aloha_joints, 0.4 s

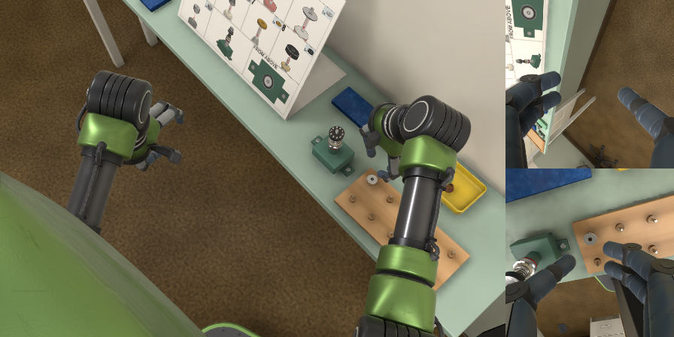R joints -11 9 86 31 -69 127, 552 -76 992, 0 0 -100, -50 -86 0, 29, tips 0 -23 146, 12 22 146, -12 22 146. L joints 12 -20 124 -8 -108 -17, 393 298 1046, 57 7 -82, -82 10 -56, 60, tips 0 39 146, 12 -38 146, -12 -38 146. Torso joints 845. Base. Camera 71 -118 1867, 36 26 -89, 48 -88 -6
[0.217, -0.346, 2.168, -0.147, -1.885, -0.293, 0.47, 0.000, 0.039, 0.146, 0.012, -0.038, 0.146, -0.012, -0.038, 0.146, -0.191, 0.163, 1.497, 0.543, -1.207, 2.212, 0.23, 0.000, -0.023, 0.146, 0.012, 0.022, 0.146, -0.012, 0.022, 0.146, 0.845, 0.000, 0.000, 0.000]

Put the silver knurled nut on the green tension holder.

[0.217, -0.347, 2.168, -0.147, -1.885, -0.293, 0.48, 0.000, 0.040, 0.146, 0.012, -0.039, 0.147, -0.012, -0.039, 0.147, -0.197, 0.174, 1.337, 0.574, -1.077, 2.131, 0.23, 0.000, -0.024, 0.146, 0.012, 0.023, 0.147, -0.012, 0.023, 0.146, 0.845, 0.000, 0.000, 0.000]
